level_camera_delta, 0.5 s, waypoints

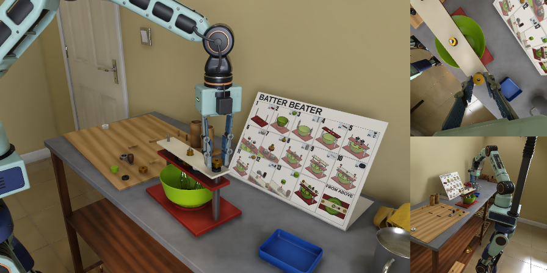R 28 361 720, -1 100 0, 95 0 31, 31. Base. Camera 559, 0 39 92, 100 0 0

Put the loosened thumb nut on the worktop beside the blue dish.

R500499500501373499470 B500500500
